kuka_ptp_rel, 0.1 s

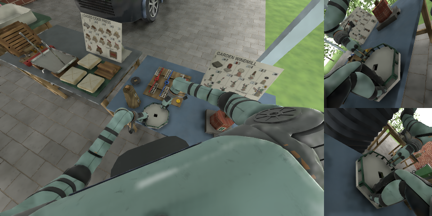R joints 32 36 -47 70 111 -78 -67, 402 -182 49, 0 0 -100, -25 97 0, 0, tips 13 33 104, 20 44 106, 4 45 104. L joints 19 13 -42 85 60 -67 -19, 358 -13 49, 0 0 -100, -25 97 0, 0, tips 13 -31 104, 18 -43 105, 3 -43 105. Torso joints 341. Base. Head -20 60. Camera 75 -24 732, 43 -17 -88, -34 -94 1

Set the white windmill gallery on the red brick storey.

R: PTP_REL {A1 0.01, A2 0.15, A3 0.00, A4 0.28, A5 0.04, A6 -0.06, A7 0.21}
L: PTP_REL {A1 0.04, A2 0.01, A3 0.00, A4 0.25, A5 0.00, A6 -0.24, A7 0.29}
